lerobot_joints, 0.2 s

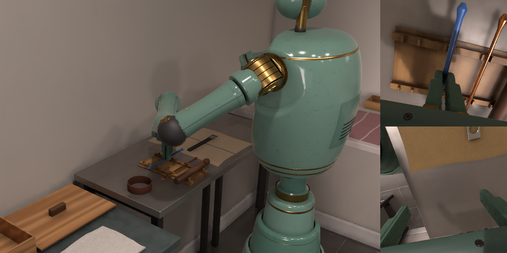R joints 69 49 -83 131 106 -112 28, 325 -176 982, 0 0 -100, 100 0 0, 110. L joints 47 51 -63 110 94 -107 -1, 398 252 904, 0 0 -100, -100 -3 0, 7. Torso joints 405. Base. Camera -624 1520 1728, 54 -74 -40, -80 -60 3
{"right_j1.pos": 69.1, "right_j2.pos": 48.7, "right_j3.pos": -83.1, "right_j4.pos": 131.3, "right_j5.pos": 106.1, "right_j6.pos": -112.0, "right_j7.pos": 27.8, "right_grip.pos": 100, "left_j1.pos": 47.1, "left_j2.pos": 50.6, "left_j3.pos": -63.2, "left_j4.pos": 110.2, "left_j5.pos": 93.8, "left_j6.pos": -107.3, "left_j7.pos": -1.3, "left_grip.pos": 6, "t1.pos": 405.2, "forward.pos": 0.0, "left.pos": 0.0, "turn_left.pos": 0.0}

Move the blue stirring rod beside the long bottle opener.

{"right_j1.pos": 69.1, "right_j2.pos": 48.6, "right_j3.pos": -83.1, "right_j4.pos": 131.3, "right_j5.pos": 106.2, "right_j6.pos": -112.0, "right_j7.pos": 27.8, "right_grip.pos": 100, "left_j1.pos": 49.3, "left_j2.pos": 51.4, "left_j3.pos": -63.3, "left_j4.pos": 111.7, "left_j5.pos": 97.1, "left_j6.pos": -109.5, "left_j7.pos": 0.6, "left_grip.pos": 0, "t1.pos": 405.2, "forward.pos": 0.1, "left.pos": -0.2, "turn_left.pos": 0.0}
